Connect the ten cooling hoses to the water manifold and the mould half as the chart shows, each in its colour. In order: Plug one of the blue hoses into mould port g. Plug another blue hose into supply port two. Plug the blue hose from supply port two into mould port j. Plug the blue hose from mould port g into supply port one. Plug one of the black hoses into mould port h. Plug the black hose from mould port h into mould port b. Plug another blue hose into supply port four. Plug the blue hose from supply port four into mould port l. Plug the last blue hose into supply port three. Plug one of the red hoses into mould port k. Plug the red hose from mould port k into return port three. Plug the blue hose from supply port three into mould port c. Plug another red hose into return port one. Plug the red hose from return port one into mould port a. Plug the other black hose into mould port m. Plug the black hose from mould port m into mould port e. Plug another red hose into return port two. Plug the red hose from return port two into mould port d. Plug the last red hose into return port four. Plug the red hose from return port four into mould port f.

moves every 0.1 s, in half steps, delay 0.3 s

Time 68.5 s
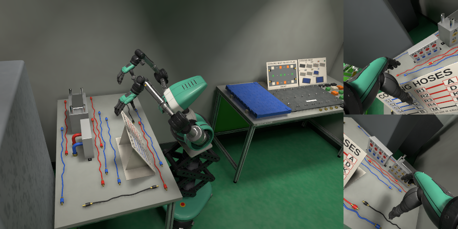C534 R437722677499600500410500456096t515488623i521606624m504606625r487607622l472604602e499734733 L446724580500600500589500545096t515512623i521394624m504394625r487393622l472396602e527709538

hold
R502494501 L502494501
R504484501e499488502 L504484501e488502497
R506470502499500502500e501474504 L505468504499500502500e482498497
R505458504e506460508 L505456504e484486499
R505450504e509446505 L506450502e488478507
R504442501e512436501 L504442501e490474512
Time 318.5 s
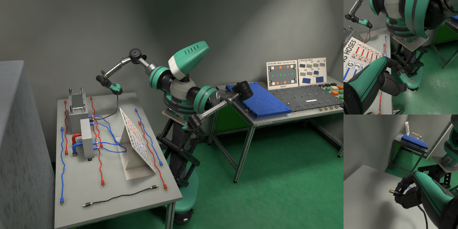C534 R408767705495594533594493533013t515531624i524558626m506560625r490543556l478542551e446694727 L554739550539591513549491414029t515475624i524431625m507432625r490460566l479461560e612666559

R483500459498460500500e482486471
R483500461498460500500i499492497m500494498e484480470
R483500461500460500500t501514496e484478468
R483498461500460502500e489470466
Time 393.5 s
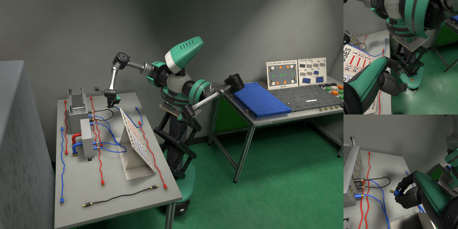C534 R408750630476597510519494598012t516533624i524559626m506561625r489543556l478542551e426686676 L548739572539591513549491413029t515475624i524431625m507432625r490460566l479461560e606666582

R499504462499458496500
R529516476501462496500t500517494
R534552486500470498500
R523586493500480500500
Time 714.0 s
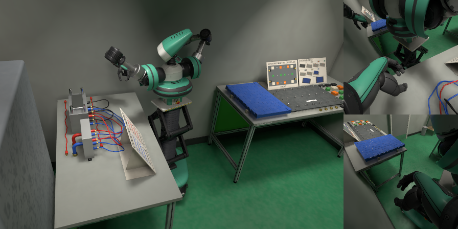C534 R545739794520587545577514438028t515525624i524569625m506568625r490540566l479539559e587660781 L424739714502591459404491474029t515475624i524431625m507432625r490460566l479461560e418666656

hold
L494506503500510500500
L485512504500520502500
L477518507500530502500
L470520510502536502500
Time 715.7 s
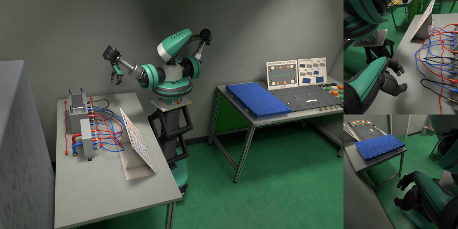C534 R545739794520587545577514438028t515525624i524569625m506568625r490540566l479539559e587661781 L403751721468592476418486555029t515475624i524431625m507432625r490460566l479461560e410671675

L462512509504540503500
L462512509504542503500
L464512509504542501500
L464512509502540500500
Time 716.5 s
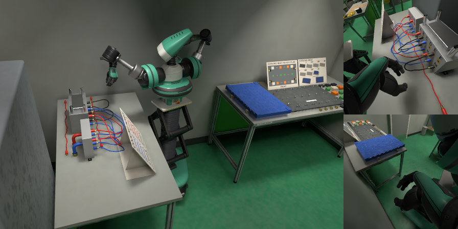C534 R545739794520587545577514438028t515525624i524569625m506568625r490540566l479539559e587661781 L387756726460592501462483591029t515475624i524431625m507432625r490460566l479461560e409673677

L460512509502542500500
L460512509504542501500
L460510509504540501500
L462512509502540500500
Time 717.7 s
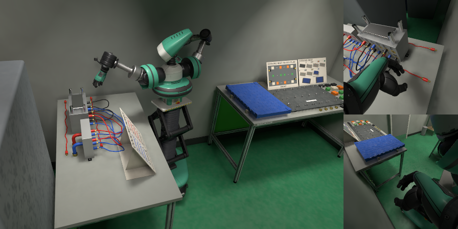C534 R545739794520587545577514438028t515525624i524569625m506568625r490540566l479539559e587661781 L364764734480592535545477587029t515475624i524431625m507432625r490460566l479461560e406680666

L460534511502540498500
L460546511502540498500
L460562511502540498500
L460572511502540498500
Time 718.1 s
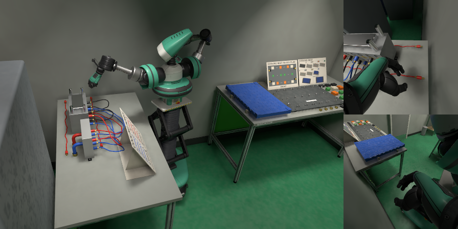C534 R545739794520587545577514438028t515525624i524569625m506568625r490540566l479539559e587660781 L356769737492591540567475570029t515475624i524431625m507432625r490460566l479461560e404685662

L460578511500540498500
L462578511500540500500e485528534
L468566510502532500500
L477546507502524500500
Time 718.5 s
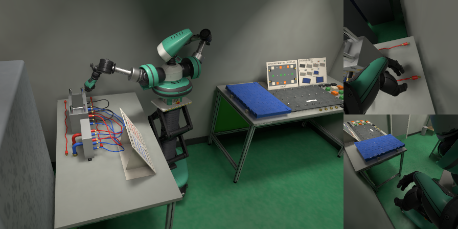C534 R545739794520587545578514438028t515525624i524569625m506568625r490540566l479539559e587660781 L348783739506591541584473547029t515475624i524431625m507432625r490460566l479461560e401692665

L487524504
hold
L500500500500500500500
hold
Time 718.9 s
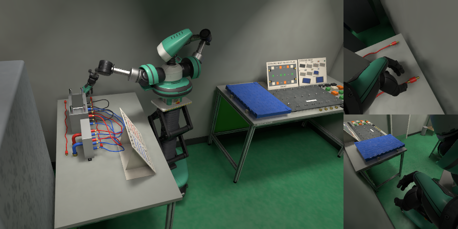C534 R545739794520587545578514438028t515525624i524569625m506568625r490540566l479539559e587661781 L343794741514591539591472531029t515475624i524431625m507432625r490460566l479461560e399696670

hold
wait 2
L502500502
hold
hold
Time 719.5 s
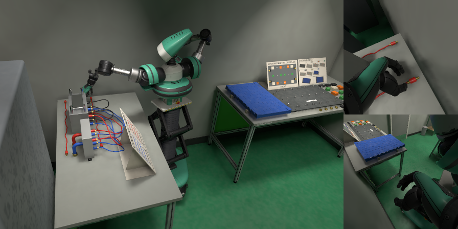C534 R545739794520587545577514438028t515525624i524569625m506568625r490540566l479539559e587661781 L343794741514591539591472531029t515475624i524431625m507432625r490460566l479461560e399696670

hold
L503506506497500508500
L504512515493500519500
L507520525490500529500
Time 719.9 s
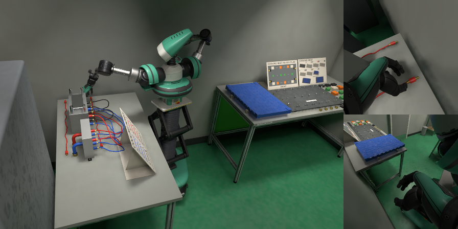C534 R545739794520587545577514438028t515525624i524569625m506568625r490540566l479539559e587661781 L343794741514591539591473531029t515475624i524431625m507432625r490460566l479461560e399696671

L508524529488500533500
L510532530488500533500
L508536527490500531500
L504540519495500522500
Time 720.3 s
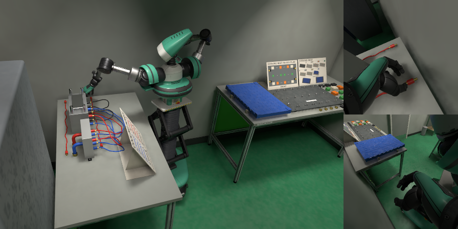C534 R545739794520587545577514438028t515525624i524569625m506568625r490540566l479539559e587660781 L344798745498594533594491532029t515475624i524431625m507432625r490460566l479461560e399695681

L501538508
L500530500
L500518500
L500508500
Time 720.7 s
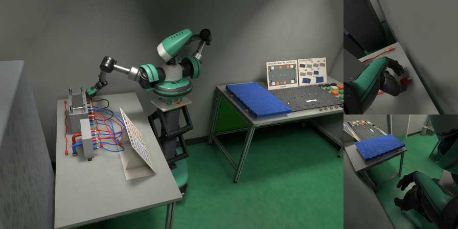C534 R545739794520587545578514438028t515525624i524569625m506568625r490540566l479539559e587661781 L345806749484594529595507532029t515475624i524431625m507432625r490460566l479461560e400700691

hold
hold
L500504500t500496499i499501500m500502499r500500499l500500499
L500506500t500491499i499503500m500504499r500500497l500500498e504498517
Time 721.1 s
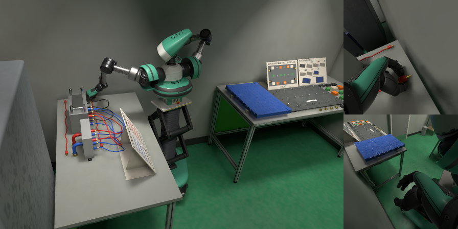C534 R545739794520587545577514438028t515525624i524569625m506568625r490540566l479539559e587661781 L344808749484594529595507532029t515475624i524431625m507432625r490460566l479461560e400701692

Lt501487497i499505499m499506498l501500497e504496515
Li500505499r500500497
Lt499507501i501498500m500497501r500500502l500500502
Lt499511502i501496501m500495502r500500502l500500502
Lt499512502
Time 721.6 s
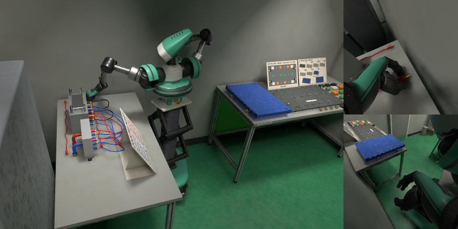C534 R545739794520587545577514438028t515525624i524569625m506568625r490540566l479539559e587660781 L344809749483594529595507532016t516466623i523435624m506435624r490460564l479461557e400701694

Lt499504502i500499501m500497502r500500501
L499504496t499497501i500504500m500503501
L497504494i500505500
Lt499494500i500506500m500505500
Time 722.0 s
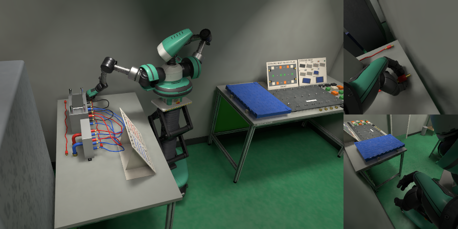C534 R545739794520587545577514438028t515525624i524569625m506568625r490540566l479539559e587660781 L344809749483594529595507532027t516474624i524431625m506433625r490460565l479461559e400701694

Lt499494500i500505500m500505500
L498504498t499494500i500505500m500505500
Lt500499500i499501500m500505500
Lt500495498i499502499m500501499
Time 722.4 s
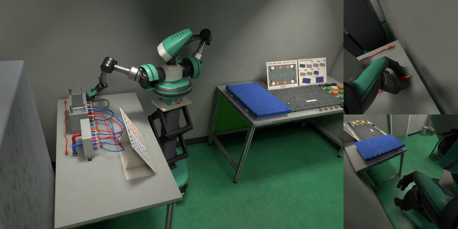C534 R545739794520587545577514438028t515525624i524569625m506568625r490540566l479539559e587660781 L344808749483594529595507532018t516469625i524437626m506436625r490460566l479461559e400701694

Lt500487496i499505498m500504498r500499499l500500499
Lt501480493i499509497m499507497r500500497l500500497
L500502498t501479493i499510497m499509497l501500497
L500498498t502481493i498510497r500500497
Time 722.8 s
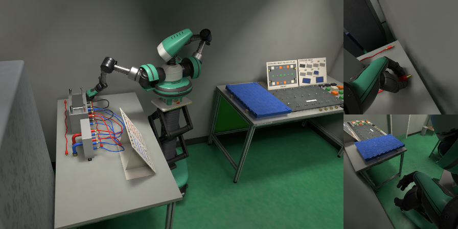C534 R545739794520587545577514438028t515525624i524569625m506568625r490540566l479539559e587660781 L344808749483594529595507532016t516468625i524438626m507438625r490460566l479461559e400701694

Lr500500497l501499498
Lt502483494i498509497l500500498
Lt501487496i499507498m500506497r500500497l500500498
Ll500500498
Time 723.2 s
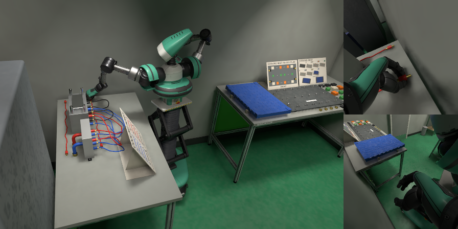C534 R545739794520587545577514438028t515525624i524569625m506568625r490540566l479539559e587660781 L344808748484594529595507532013t515466624i524439625m506438625r490460562l479461556e400700693

Lr500499497l500499498
Ll500499498
L500498500
L502480498502500498500r499499499l500499499
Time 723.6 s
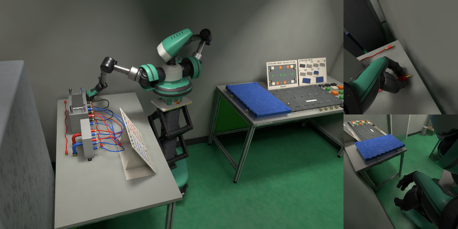C534 R545739794520587545577514438028t515525624i524569625m506568625r490540566l479539559e587660781 L344808748484594529595507532014t515467624i524438626m507438625r490460558l479460553e400700693

L503458494505500495500
L503432492507500491500
L505416491509500491500r500499499l500499499
L505406493511500493500i499508497m499507497
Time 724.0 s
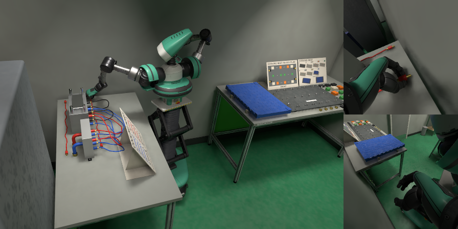C534 R545739794520587545577514438028t515525624i524569625m506568625r490540566l479539559e587660781 L344804748485594531595505532014t515467624i524438626m507438625r490459557l478459552e400697690

L505406495510502497500t502484495i499509497m499508497r500499499
L504406499510502501500t502482494i498510497m499509497r500499499
L504406501507500505500t502481493m500509496
L504404503507500507500
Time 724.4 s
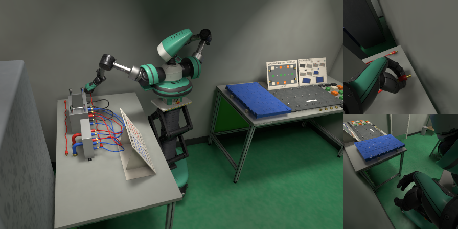C534 R545739794520587545577514438028t515525624i524569625m506568625r490540566l479539559e587660781 L345786747489592537595498532014t515467624i524439625m506438625r490458556l478458551e402687678

L504404503507500507500
L504404503509502507500
L502406502509502505500
L502406502509502505500
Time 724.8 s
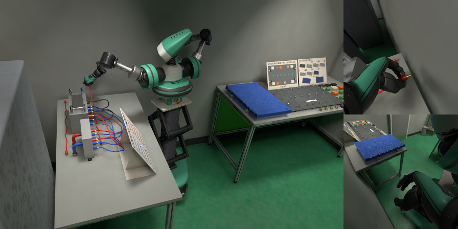C534 R545739794520587545577514438028t515525624i524569625m506568625r490540566l479539559e587660781 L346766747485589543595500531013t515466624i523439626m507438625r490457556l478458551e406680668

L502406502507500507500t502483495i499509497m499508497
L504406503507500507500t502487496i499507497m499507497
L506404503509500505500
L504404503509502505500i499507498
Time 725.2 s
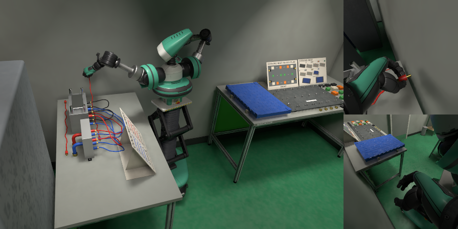C534 R545739794520587545577514438028t515525624i524569625m506568625r490540566l479539559e587660781 L346747748482585549595503531013t515466624i524439626m507438625r490457556l478458551e410675660

L504404501509502505500t502486495
L504406501509500505500t502484495i499508498
L506406503511500506500t502482494i498509497m499508497
L506406503512502504500t501487496i499507498m500506498
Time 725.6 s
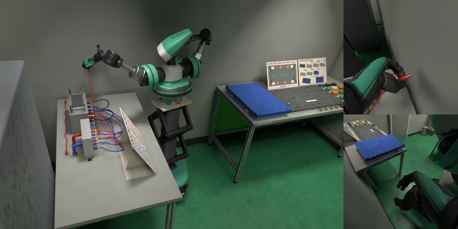C534 R545739794520587545577514438028t515525624i524569625m506568625r490540566l479539559e587660781 L347727748479581554595505530014t515467624i524439625m506438625r490457556l478458551e415671654

L506406503512502504500
L506406501512500504500
L506406501512500504500m499507497
L506404501512500504500
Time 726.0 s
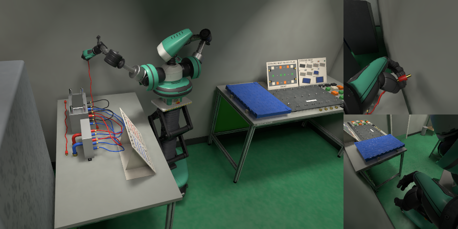C534 R545739794520587545577514438028t515525624i524569625m506568625r490540566l479539559e587660781 L348707749477576561595505530014t515467624i524439625m506438625r490457556l478458551e419668650

L506404503511502506500
L506404503511502506500t502485495i498508497m500508496
L506408501512500504500t502483495i498509497
L508406501512500504500t502481494i498510497m500509496
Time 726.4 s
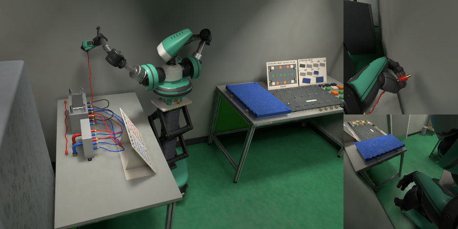C534 R545739794520587545577514438028t515525624i524569625m506568625r490540566l479539559e587660781 L349688750475570567595505530014t515467624i524439626m506438625r490457556l478458551e422666648

L512406502512502504500
L522410505514504504500
L535418507514506504500
L555432509513510506500
